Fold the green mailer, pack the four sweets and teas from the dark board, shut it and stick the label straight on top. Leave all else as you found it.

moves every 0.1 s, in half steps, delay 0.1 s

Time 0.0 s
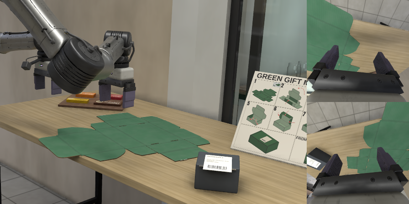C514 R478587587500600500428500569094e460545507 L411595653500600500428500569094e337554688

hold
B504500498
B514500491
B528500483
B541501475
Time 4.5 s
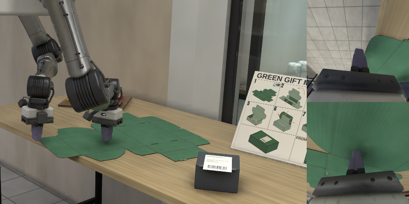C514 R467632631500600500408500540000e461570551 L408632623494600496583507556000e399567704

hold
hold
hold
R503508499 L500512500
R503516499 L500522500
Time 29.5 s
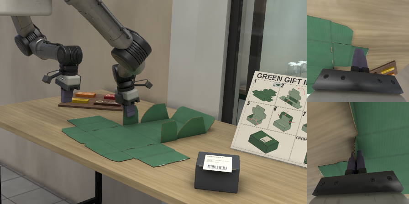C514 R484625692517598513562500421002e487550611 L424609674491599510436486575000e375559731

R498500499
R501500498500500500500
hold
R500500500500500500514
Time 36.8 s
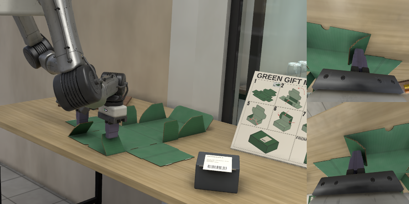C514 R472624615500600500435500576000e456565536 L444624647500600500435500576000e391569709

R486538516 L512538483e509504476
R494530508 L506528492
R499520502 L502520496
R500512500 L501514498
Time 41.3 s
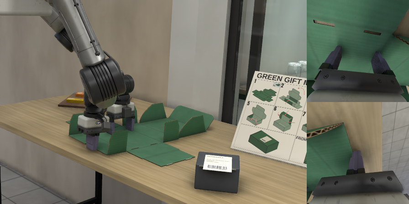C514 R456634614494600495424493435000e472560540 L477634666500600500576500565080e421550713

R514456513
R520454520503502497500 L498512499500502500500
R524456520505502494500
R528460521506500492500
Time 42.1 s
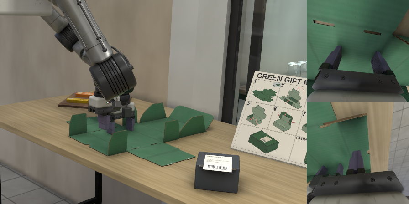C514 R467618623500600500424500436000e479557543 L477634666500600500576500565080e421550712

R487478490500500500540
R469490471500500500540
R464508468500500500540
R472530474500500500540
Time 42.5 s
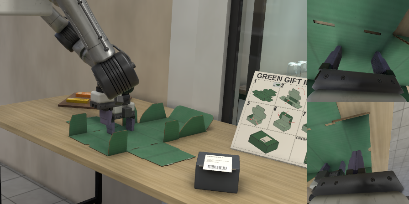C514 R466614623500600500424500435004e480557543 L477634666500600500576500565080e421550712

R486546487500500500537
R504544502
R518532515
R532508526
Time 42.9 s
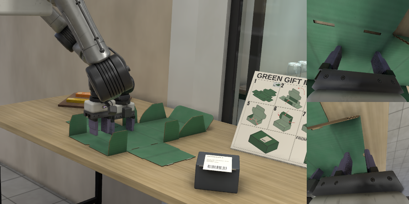C514 R462622619500600500424500436035e476558541 L477634666500600500576500565080e421550712

R540486533
R541478534
R539482531500500500460
R530492525500500500460
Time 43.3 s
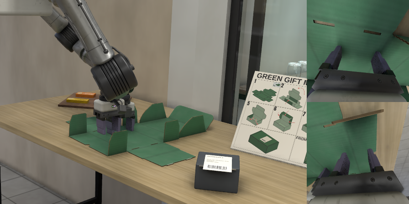C514 R469622626500600500424500436050e480559547 L477634666500600500576500565080e421550712

R522508519500500500460
R510526507
R497538497
R489534491
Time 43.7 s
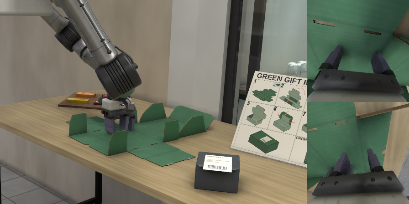C514 R476622631500600500424500435050e481559551 L477634666500600500576500565080e421550712

R487522490
R490512489500500500460
R493506492500500500462
R495502496
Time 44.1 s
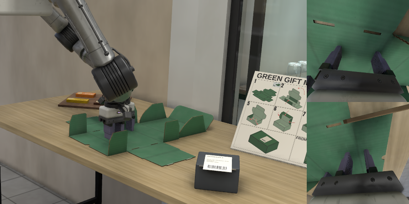C514 R473628629500600500424500435029e479560550 L477634666500600500576500565080e421550712

hold
hold
hold
R485500484499500502500
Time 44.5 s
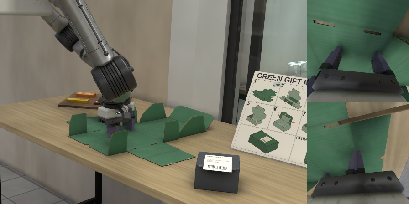C514 R473629629500600500424500435000e479560550 L477634666500600500576500565080e421550712

R468498468497500503500
R451498453496498505500
R443498446496498505500
R437500440496500505500e486492458
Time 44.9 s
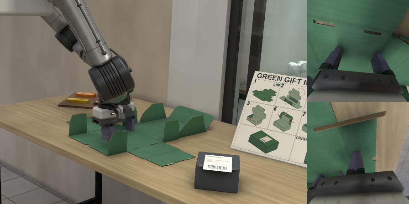C514 R467628623498600499424498435000e477560545 L477634666500600500576500565080e421550712

R440504444496500505500
R463518466
R484530486
R496520498499500502500
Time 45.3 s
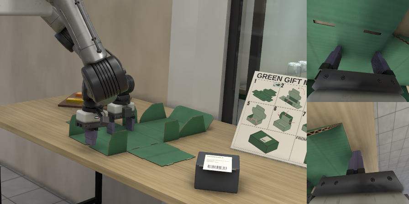C514 R455630612495600496424494435000e473559538 L477634666500600500576500565080e421550713

R501506498
R503500499
hold
R500502500
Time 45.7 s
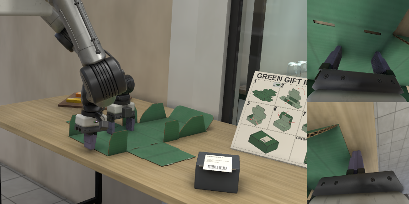C514 R455633612495600496424493435000e473559538 L477634666500600500576500565080e421550712

R500512500 L498516499e502500495
R499520502 L498518499
R503516503
R508506506
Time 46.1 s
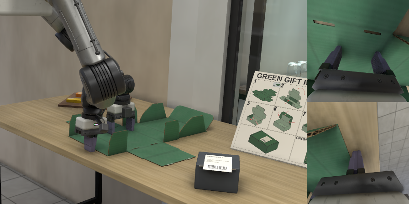C514 R455635612495600496424493435000e472560539 L477634666500600500576500565080e422550713

R511504509
R516504514
R518504515
R517504512
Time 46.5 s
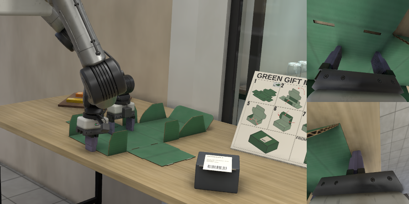C514 R456635613494600495424492435000e473560540 L477634666500600500576500565080e422549713

R513500510
R512496508
R510488507
R510478507
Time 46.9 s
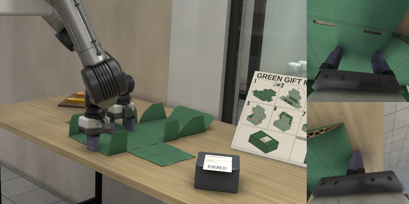C514 R457635614494600495424492435000e473560541 L477634666500600500576500565080e422550713

R511472509
R512470512 L496518498
R515466516
R517464516
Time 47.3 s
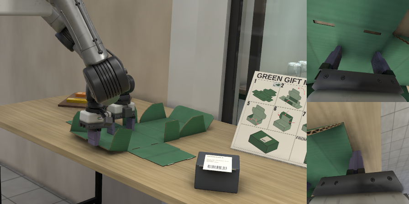C514 R458630615494600494424492435000e475559541 L477634666500600500576500565080e422550713

R515474516
hold
hold
hold
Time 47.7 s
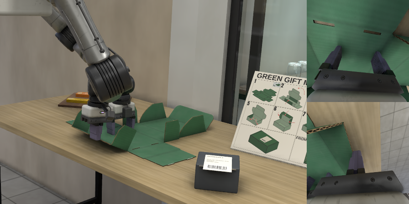C514 R459626616494600494424491435000e476558541 L477634666500600500576500565080e422550713

R518482515507500494500
R528466521508498493500
R538462528509498491500
R541468534509500491500
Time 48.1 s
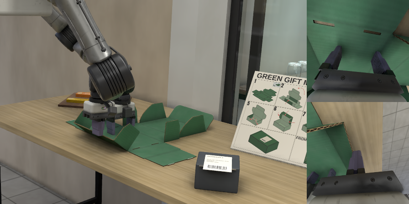C514 R461621618496600496425495434000e478558541 L477634666500600500576500566080e422550713

R548480539
R548490539504500495540
R526490521503500497540
R494480493502500501540
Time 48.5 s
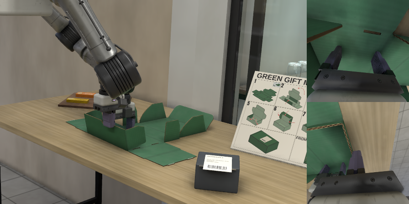C514 R470617625500600500425500434000e481557545 L477634666500600500576500566080e422550712

R472486474500500500540
R467506467501500498540
R470532473500500500534
R484546486
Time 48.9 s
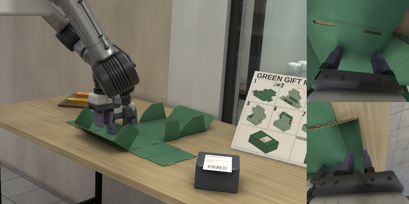C514 R464616620500600500425500434030e480556541 L477634666500600500576500565080e422550713

R501544503
R516532514
R530508525
R540486533
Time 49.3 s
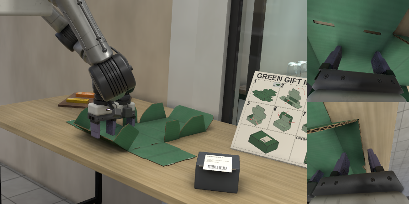C514 R466624622500600500425500434051e478558543 L477634666500600500576500565080e422550712

R541478534
R543482535501500498460
R533496528501500498460
R523510522501500498460
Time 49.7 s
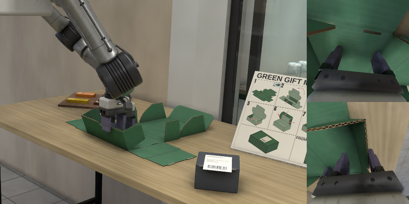C514 R473620628499600500425499434051e482558548 L477634666500600500576500565080e422550712

R511530509501500498460
R501538498501500498464
R492536490
R491526491
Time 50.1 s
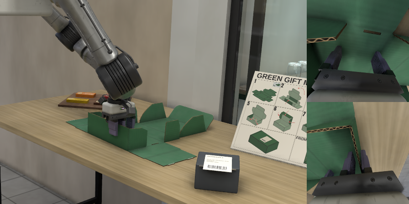C514 R476626630500600500425500434014e482559551 L477634666500600500576500565080e422550712

R493514492
R495508496
R495508496502500501500
hold
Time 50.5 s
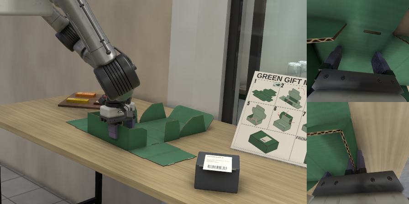C514 R474628629501600500425501434003e480559550 L477634666500600500576500565080e422550713

hold
L495478498500502500507
L496438500500502500514
L508414517
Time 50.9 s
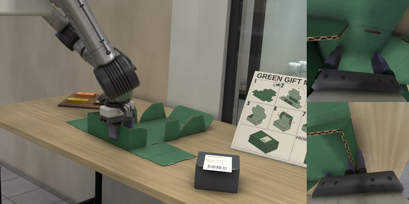C514 R474628629501600501425501434003e480560550 L477631666500600500576500565081e422549714

L517416534
L525434555e506456545
L531454571500498500500e504458539
L531470580
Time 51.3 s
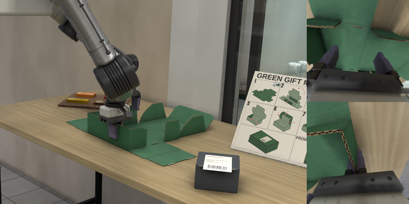C514 R474628629501600501425501434003e480559550 L481615675500600500576500565094e423541724

L523484581
L508502565
L495518544
L494532519
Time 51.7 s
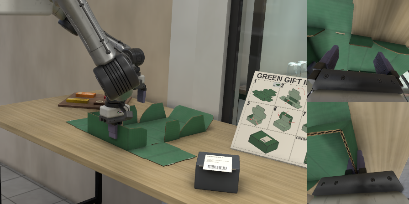C514 R474628629501600501425501434003e480559550 L485612690500600500576500565094e421536730

L498540505
L498546499
L498548499
L498544499
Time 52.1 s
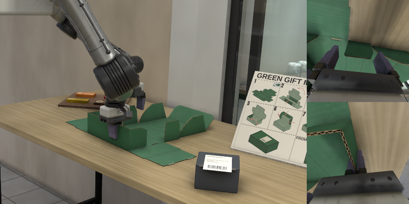C514 R474628629501600501425501434003e480559550 L485621692500600500576500565094e420539728

L499532497
L494510495
L487490490
L482476485
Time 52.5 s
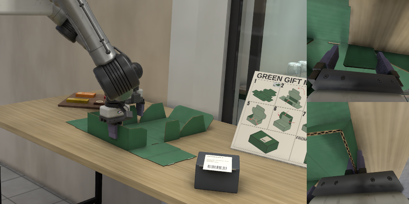C514 R474628629501600501425501434003e480559550 L484627692500600500576500565094e420542725

L480468482e495486522
L475468478e495486522
L471470476498500504500
L465474471494500508500
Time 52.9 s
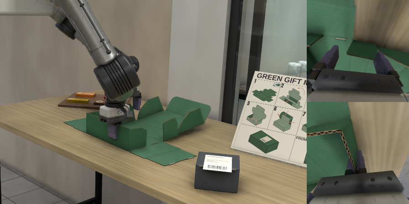C514 R474628628501600500426501432003e480559550 L481620689501600501576499565094e418540730

R498508499 L462476467487500514500
L458482463480500524500
L454486461475500530500
L451492458470500532500
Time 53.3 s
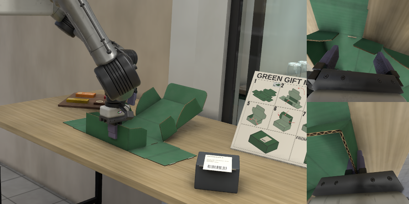C514 R474628628500600500427500432003e481559550 L474612683491599493575512565094e417538732

L450502460470500532500
L450512460469500534500
L451522462469500534500
L455530468473500530500
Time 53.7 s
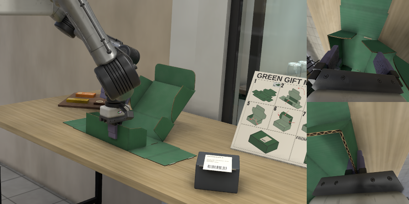C514 R474628628500600500427500432003e480559550 L469607678475594478571533562093e417538732

L461538475482500520500
L468546483496500505500
L471550487507500490500e485516500
L474552490512500483500
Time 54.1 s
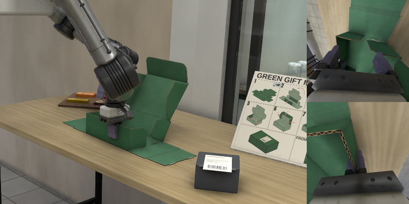C514 R474628628500600500427500432003e480559550 L465608673470592476569538561090e416540731

L477552496513500482500
L481550498513500482500
L483550499515500482500
L485550500514500484500
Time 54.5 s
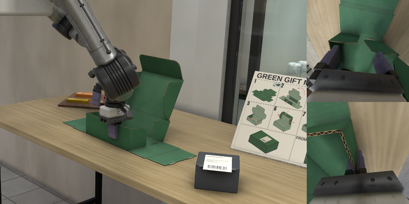C514 R474628628500600500427500432003e481559550 L463611672490599493574512566092e414540733

L485548500508502486500
L487542500500502496500
L490536502
L494532504491500509500
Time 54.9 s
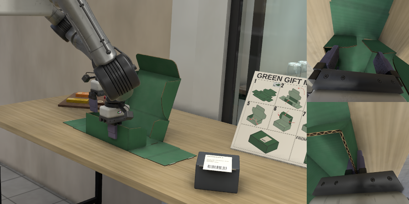C514 R474628628501600501427501432003e481559550 L462614671504600504575495566093e413542732

hold
L493532506
L493530506
L493518510490498508500
L495502515490494508500
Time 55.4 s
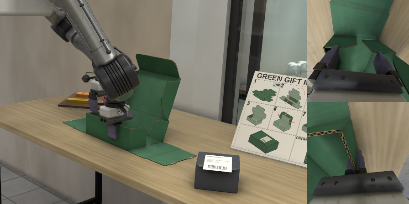C514 R474628628501600501427501432003e481559550 L462614671504600504575494566093e413542731

L504488520
L513476519
L527474528
L540480538e515472511
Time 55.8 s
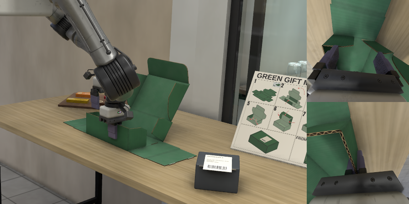C514 R474628628501600501426501432003e481559550 L463611675501600501573499568094e413540734

L546490543
L543500541
L526504525
hold
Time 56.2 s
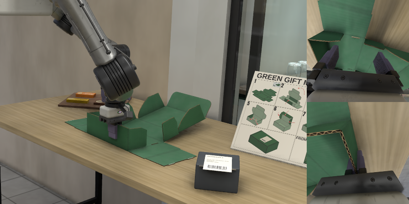C514 R474628629501600501426501433003e480559550 L472608683500600500573500568094e415536736

hold
hold
hold
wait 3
L518508515500502500500
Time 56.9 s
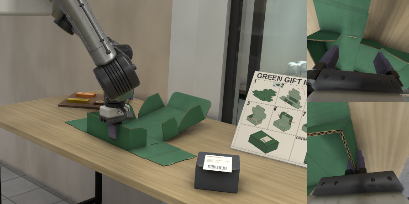C514 R474628629501600501426501433003e480559550 L473608684500600500573500568094e416535736

L537514530
L537520530500502500500
L523528522
L512534512
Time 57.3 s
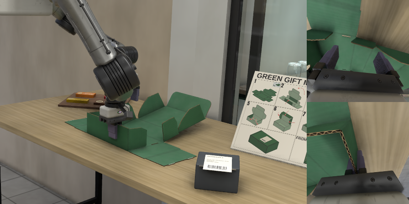C514 R474628629501600501426501433003e480559550 L479611689500600500574500567094e418535734

L504536506
L499536502
L498536499
L500530500
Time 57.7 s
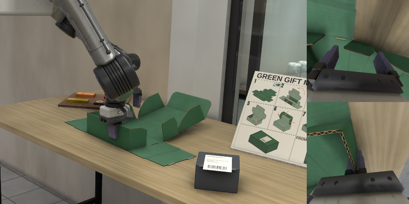C514 R474628629501600501426501433003e480559550 L481617690500600500574500567094e418539731

L498522499
L493512497
L489504491
L485494489
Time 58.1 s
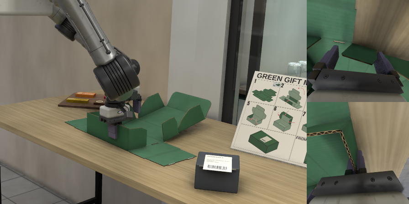C514 R474628629501600501426501433003e480559550 L481623690500600500574500567094e418541728

L482486485e497492512
L476482480
L474478475
L469480472495500506500
